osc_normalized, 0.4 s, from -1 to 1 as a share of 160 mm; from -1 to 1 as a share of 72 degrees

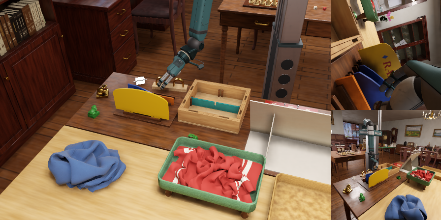R 495 470 99, 59 15 -79, 23 91 34, 20, tips 15 29 124, 22 65 125, 4 65 125. Base. Camera 288 1738 972, 12 -77 -62, -99 -12 -5

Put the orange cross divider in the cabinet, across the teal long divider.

[0.004, 0.000, -0.102, -0.004, -0.002, 0.001, 0.58, 0.000, 0.000, 0.000, 0.000, 0.000, 0.000, 0.000, 0.000, 0.000, 0.000, 0.000, 0.000]
